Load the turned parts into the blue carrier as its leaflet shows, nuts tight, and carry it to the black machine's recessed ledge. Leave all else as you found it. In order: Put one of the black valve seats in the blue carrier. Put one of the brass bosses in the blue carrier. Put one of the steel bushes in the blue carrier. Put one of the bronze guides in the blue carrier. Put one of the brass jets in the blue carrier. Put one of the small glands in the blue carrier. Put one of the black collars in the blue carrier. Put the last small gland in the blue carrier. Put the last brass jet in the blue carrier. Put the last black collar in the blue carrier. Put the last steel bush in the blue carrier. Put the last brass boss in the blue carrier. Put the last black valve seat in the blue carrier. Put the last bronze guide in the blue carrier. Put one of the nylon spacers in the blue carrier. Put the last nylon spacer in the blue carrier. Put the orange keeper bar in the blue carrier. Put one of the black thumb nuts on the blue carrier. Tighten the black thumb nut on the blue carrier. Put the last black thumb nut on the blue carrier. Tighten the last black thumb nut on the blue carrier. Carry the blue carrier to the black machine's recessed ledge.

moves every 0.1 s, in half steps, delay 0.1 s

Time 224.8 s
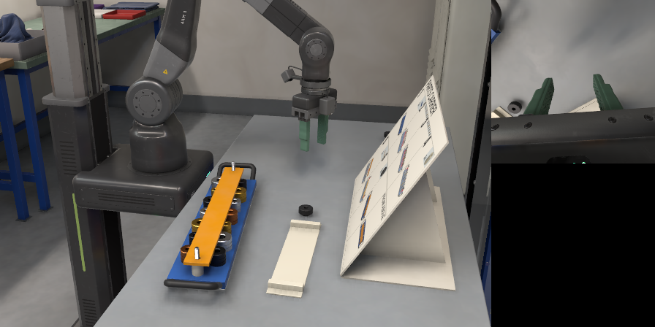C523 R540627574499600499565501576054e479503598

R573500583502462499500
R573500583502462499500
R573500583501464497500
R570500582501464497500
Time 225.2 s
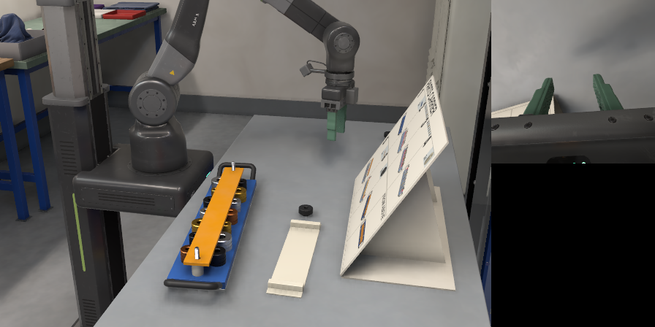C523 R555627592499600500542501591054e488507605

R570498582502462499500
R570498582500462500500
R573500583500464500500
R573500583502464499500
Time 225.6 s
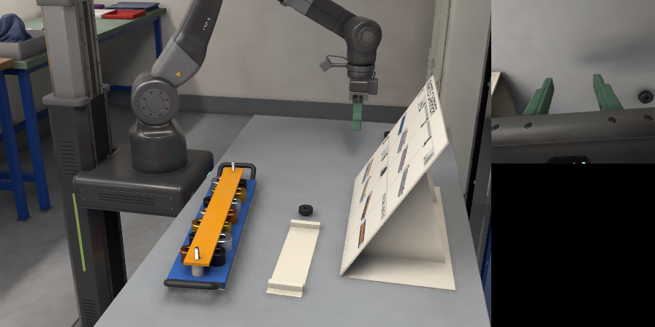C523 R571627610500600499515501599054e497512613

R570498582502462499500
R569498580501462497500
R569498580501464497500
R563508574502466499500
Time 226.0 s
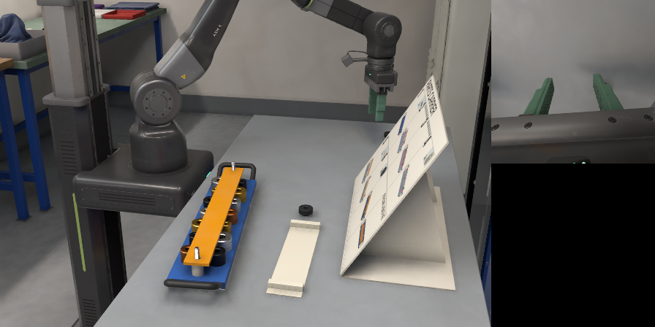C523 R585627626499600500491500600054e507521622

R553524562500468500500
R538536542500476500500
R518538521501488497500
R504528505501496497500
